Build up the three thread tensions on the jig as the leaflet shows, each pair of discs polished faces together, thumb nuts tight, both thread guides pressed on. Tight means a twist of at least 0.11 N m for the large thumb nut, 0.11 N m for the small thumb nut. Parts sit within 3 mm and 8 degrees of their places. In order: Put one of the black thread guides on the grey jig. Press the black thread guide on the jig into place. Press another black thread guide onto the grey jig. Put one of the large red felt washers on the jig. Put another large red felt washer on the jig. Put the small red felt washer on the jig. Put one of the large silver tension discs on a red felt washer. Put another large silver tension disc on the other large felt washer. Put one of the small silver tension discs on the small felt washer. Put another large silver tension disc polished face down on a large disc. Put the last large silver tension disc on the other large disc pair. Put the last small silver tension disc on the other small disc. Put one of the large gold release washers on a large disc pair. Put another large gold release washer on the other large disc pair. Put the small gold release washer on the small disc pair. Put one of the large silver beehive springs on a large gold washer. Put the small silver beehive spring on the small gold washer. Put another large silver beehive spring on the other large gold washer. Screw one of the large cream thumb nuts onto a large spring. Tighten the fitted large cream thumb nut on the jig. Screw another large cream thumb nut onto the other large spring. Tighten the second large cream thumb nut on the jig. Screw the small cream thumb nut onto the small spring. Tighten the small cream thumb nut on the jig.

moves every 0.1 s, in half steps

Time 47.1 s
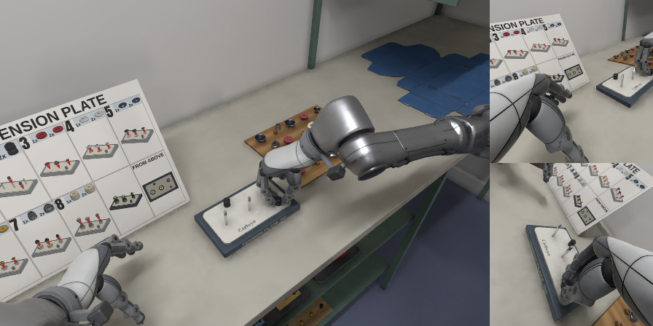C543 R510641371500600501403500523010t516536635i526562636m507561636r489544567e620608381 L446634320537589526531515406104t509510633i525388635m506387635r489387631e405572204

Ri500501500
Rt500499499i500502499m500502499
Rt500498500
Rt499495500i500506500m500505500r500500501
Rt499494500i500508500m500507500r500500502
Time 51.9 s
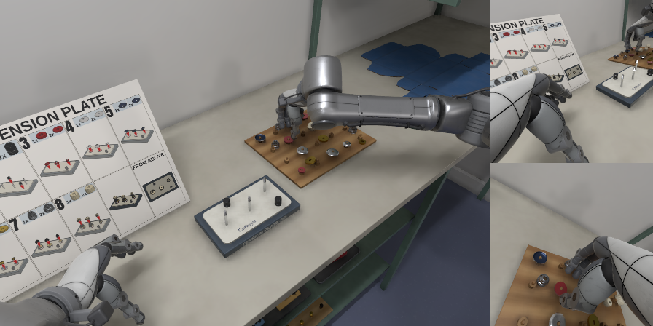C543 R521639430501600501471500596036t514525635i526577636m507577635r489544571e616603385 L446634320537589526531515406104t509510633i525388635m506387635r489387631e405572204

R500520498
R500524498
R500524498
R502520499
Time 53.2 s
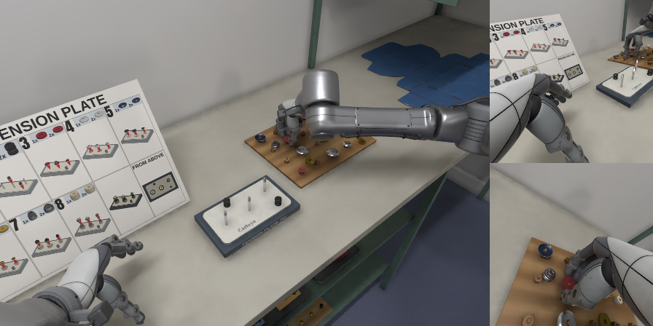C543 R521646430501600501471500596025t515531635i526573636m507573635r489544571e616607384 L446634320537589526531515406104t509510633i525388635m506387635r489387631e405572204

Rt501505500i500494500m500495500
Rt500500499i500494500m500499500
Rt500503499i499499500m500499500
Rt501508498i499498499m500497499r500500498
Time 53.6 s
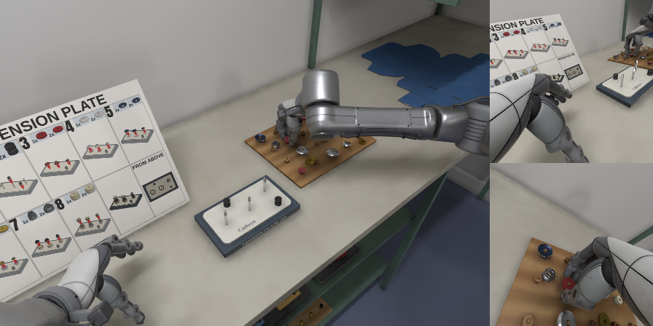C543 R521646430501600501471499596022t515532635i526569636m507571636r489544571e616607384 L446634320537589526531515406104t509510633i525388635m506387635r489387631e405572204

Rt501508498i499499499m500498499r500500497
Rt501506499r500500497
Rm500497499r500500497
R502490500t500505499i500497499r500500497
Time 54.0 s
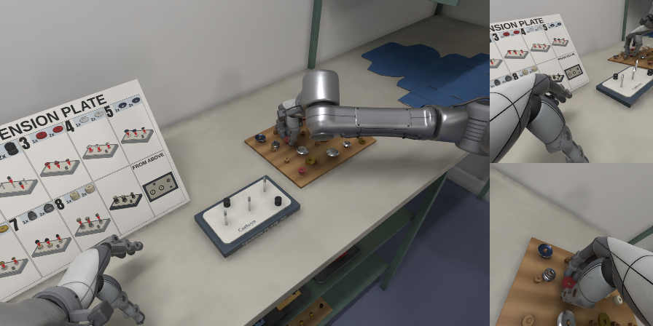C543 R521646430501600501471500596021t516533635i525569636m507571635r489544567e616607384 L446634320537589526531515406104t509510633i525388635m506387635r489387631e405572204

R502474500r500501498
R502452500
R501434502
R500422498e492458519
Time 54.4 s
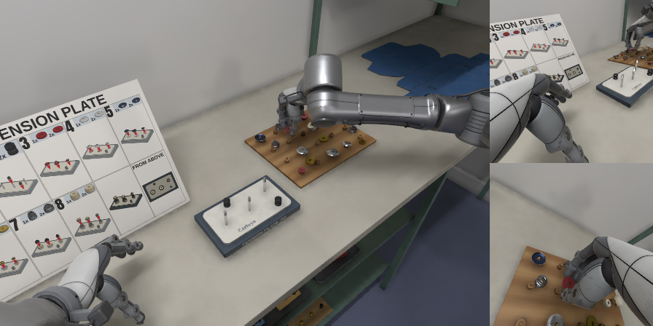C543 R521636431501600501471499596021t516533635i526569635m507571636r489545566e616603385 L446634320537589526531515406104t509510633i525388635m506387635r489387631e405572204

R496416493
R490426481500496500500
R484448465500486500500
R477476449498478500500t500506499r500500499
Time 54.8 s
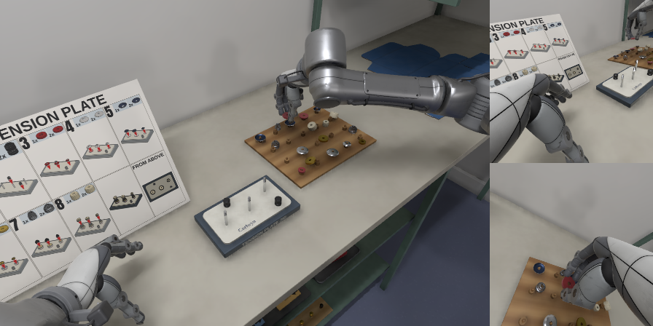C543 R519623426501600501465499594021t516533635i526569635m507571636r489545566e614596388 L445634320537589526531515406104t509510633i525388635m506387635r489387631e405572204

R468492435498472500500
R460500427500470500500
R456500424500470500500t500507498r500500499
R458500426500470500500t500507498
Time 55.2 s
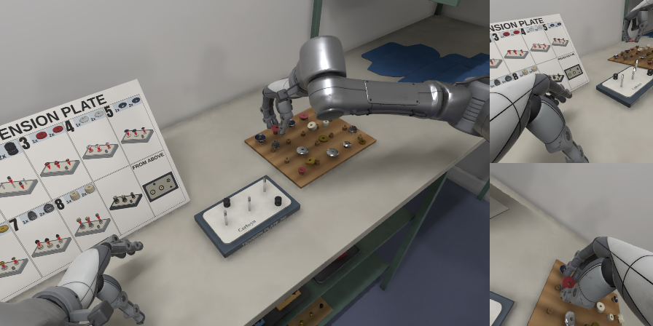C543 R511623413501600501449499586020t516533635i526569635m507571636r489545565e611597388 L446634320537589526531515406104t509510633i525388635m506387635r489387631e405572204

R464498428498470500500t500507498
R466496428498470500500t500506498m500496498r500500499
R464496428498470501500
R462498427500470502500e469504503
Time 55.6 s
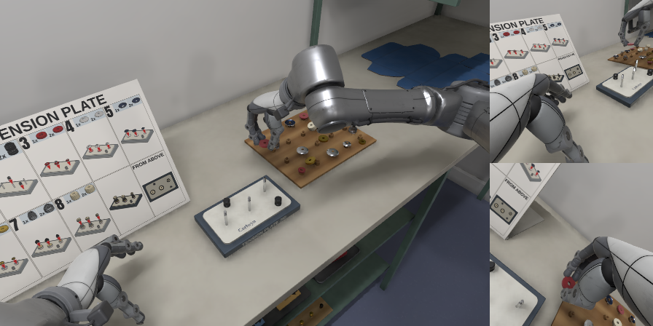C543 R502623397501600501430500571020t516533634i526569635m507571635r489545564e606599389 L446634320537589526531515406104t509510633i525388635m506387635r489387631e405572204

R463498423500470500500
R465498424500470500500
R466498426498470500500
R466498428498472501500
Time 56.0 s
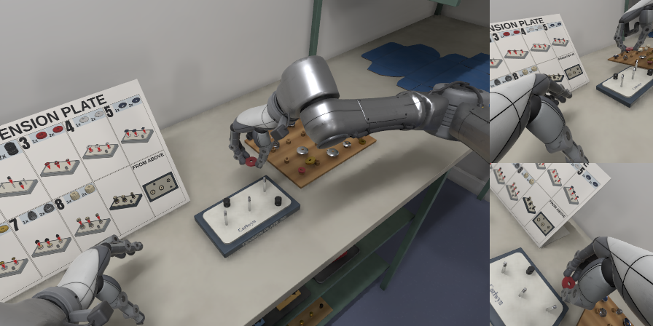C543 R496623383501600502418500557020t516533634i526569635m507571635r489545564e599601389 L445634320537589526531515406104t509510633i525388635m506387635r489387631e405572204

R464498426498470501500
R464502426500470500500
R464502426500470500500
R467504433500470500500
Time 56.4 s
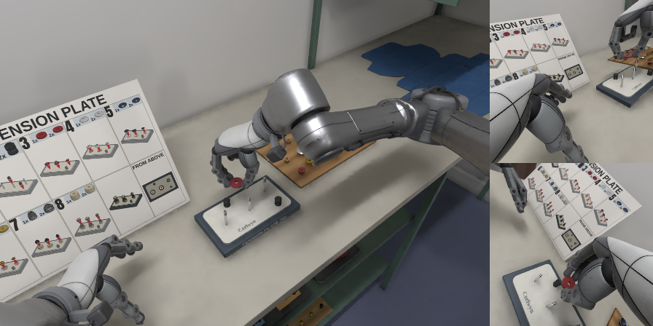C543 R487623366501600502406500535020t516533634i526569635m507571635r489545564e590603389 L445634320537589526531515406104t509510633i525388635m506387635r489387631e405572204

R472504446498472501500
R479514460498478501500
R483528467
R491534479
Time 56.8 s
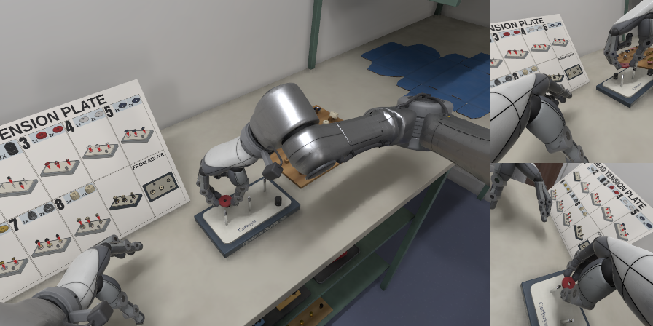C543 R482628358500600501403500523020t516533634i526569635m507571635r489545564e583606388 L445634320537589526531515406104t509510633i525388635m506387635r489387631e405572204

R498532489
R503522497
R502510499
hold
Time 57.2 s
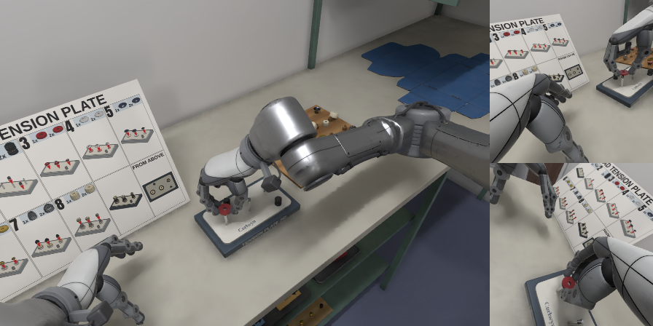C543 R482632357500600501403500523020t516533634i526569635m507571635r489545564e584609387 L445634320537589526531515406104t509510633i525388635m506387635r489387631e405572204

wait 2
R502500500
R501502502
R501504502
R501506502
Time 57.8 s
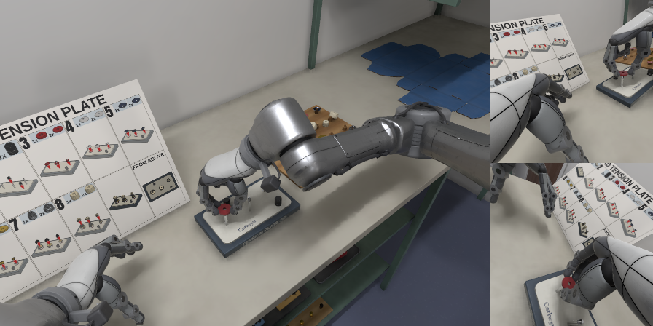C543 R481632358500600501403500523020t516533634i526569635m507571635r489545564e584610387 L445634320538589526531515406104t509510633i525388635m506387635r489387631e405572204

R502506500
R502508500
R504506499
R504508499
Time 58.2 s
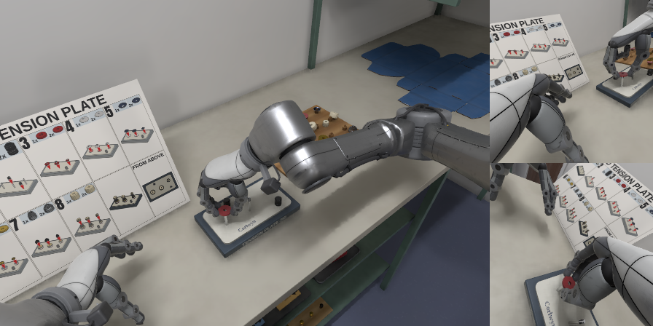C543 R481634358500600501403500523020t516533634i526569635m507571635r489545564e584611386 L445634320537589526531515406104t509510633i525388635m506387635r489387631e405572204

R502506500
R502504500
hold
hold
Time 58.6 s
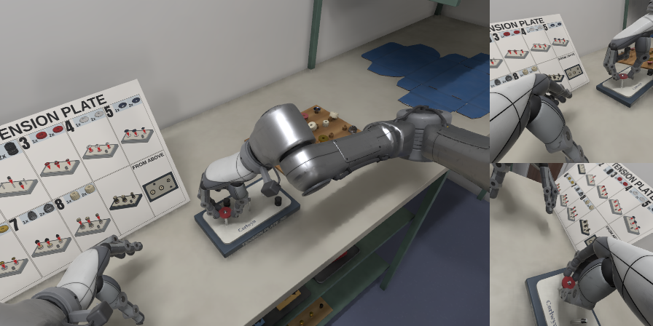C543 R482635358500600501403500523020t516533634i526569635m507571635r489545564e585611386 L445634320538589526531515406104t509510633i525388635m506387635r489387631e405572204

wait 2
R502502500
R502506500
R500510500
R500514500
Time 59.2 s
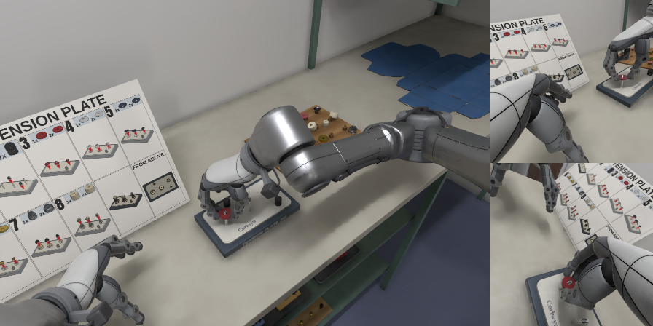C543 R481636358500600501403500523020t516533634i526569635m507570635r489545564e585612386 L445634320538589526531515406104t509510633i525388635m506387635r489387631e405572204

R502518500
R504520501
R502518500
R502514500
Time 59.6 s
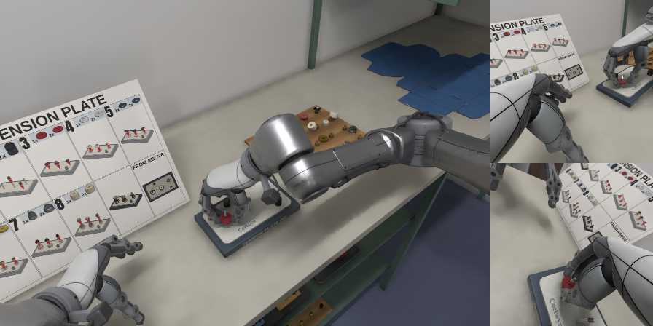C543 R481640358500600501403500523020t516533634i526569635m507570635r489545564e586615385 L445634320538589526531515406104t509510633i525388635m506387635r489387631e405572204

R504510501
R504506501
R502504500
hold
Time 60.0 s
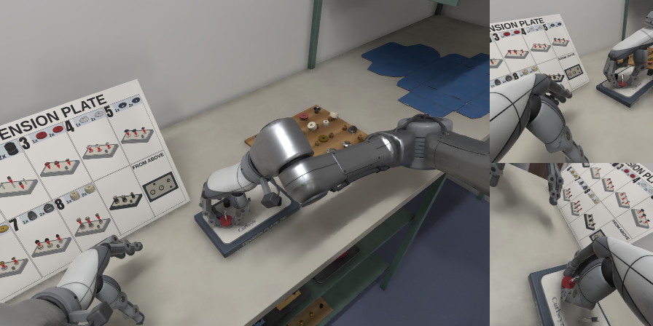C543 R481642358500600501403500523020t516533634i526569635m507570635r489545564e586616384 L445634320538589526531515406104t509510633i525388635m506387635r489387631e405572204

hold
hold
Rt500503500i500498500m500499500
Rt500499500i500499500m500499500
Ri500501500m500501500
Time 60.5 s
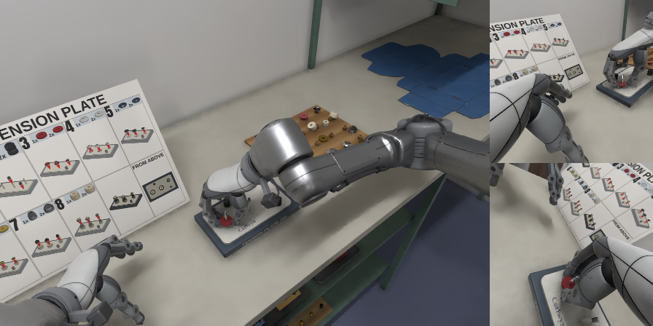C543 R481642358500600501403500523021t516532635i526569636m507571635r489545564e586616384 L445634320538589526531515406104t509510633i525388635m506387635r489387631e405572204

hold
Rt500499500i500502500m500502500
Ri500502500
Rt499495500i500506500m500505500
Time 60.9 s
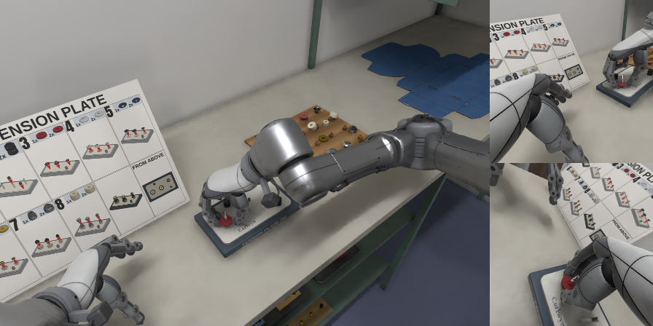C543 R481642358500600501403500523025t515531634i526571636m507573635r489545564e586616384 L445634320538589526531515406104t509510633i525388635m506387635r489387631e405572204

Rt499494500m500505500r500499504
Ri499504500m500503500r500499505
Rr500499506
hold
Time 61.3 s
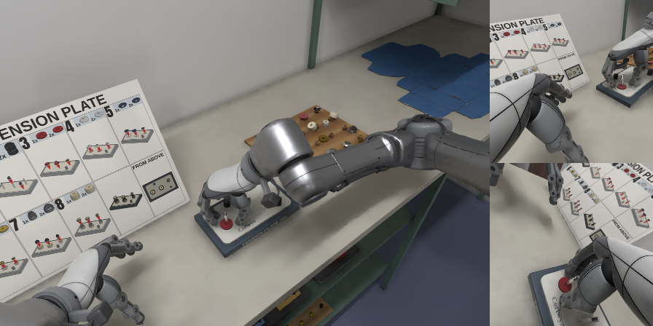C543 R481642358500600501403500523035t514525634i526576636m507577635r489543569e586616384 L445634320538589526531515406104t509510633i525388635m506387635r489387631e405572204

Rr500500503
hold
hold
R500480500t500499500i500501500m500501500
R500460498
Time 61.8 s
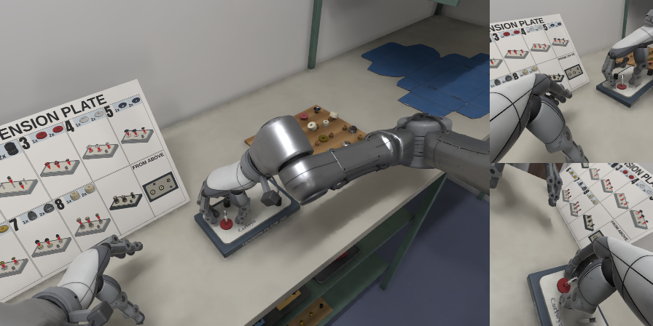C543 R481639358500600501403499523036t514525634i525577636m507577635r489544571e586615384 L445634320537589526531515406104t509510633i525388635m506387635r489387631e405572204

R499438496
R500426498
R510424511
R522434528500502500500
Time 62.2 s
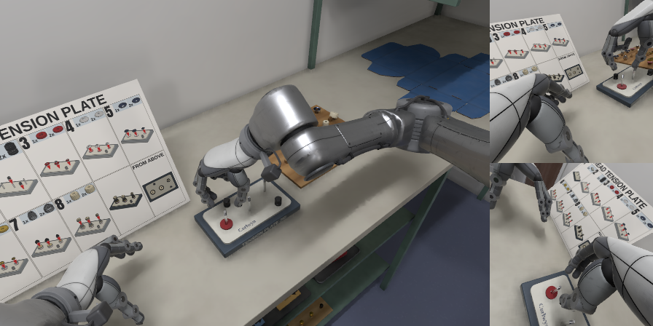C543 R481627359500600501403499523037t514524634i525577636m507578635r489544571e583607388 L445634320538589526531515406104t509510633i525388635m506387635r489387631e405572204

R533456551500506500500
R539478569500510500500
R542492576500510500500
R540498573500510500500
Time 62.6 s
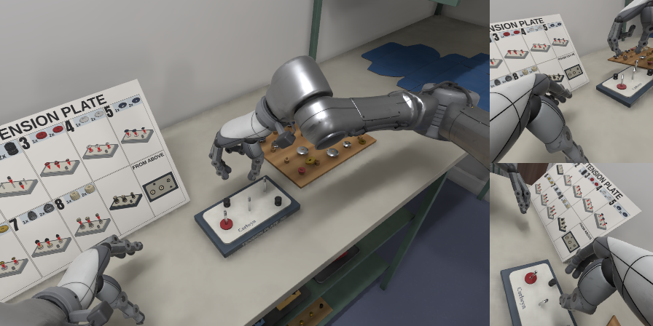C543 R490621373500600501404499529037t514524634i525577636m507578635r489544571e594601390 L445634320538589526531515406104t509510633i525388635m506387635r489387631e405572204

R540498573500510498500
R543500572500510498500
R542498574500510500500
R542500574500508500500
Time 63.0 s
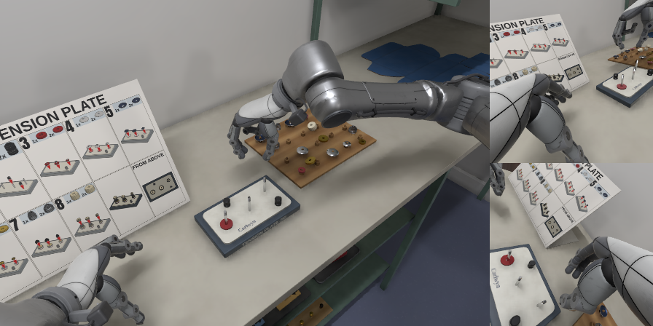C543 R498621389500600501407500536037t514524634i525577636m507578635r489544571e606597389 L445634320538589526531515406104t509510633i525388635m506387635r489387631e405572204

R540500573502508500500
R541502571502510500500
R543500570500510500500e540478495
R543498570500510500500
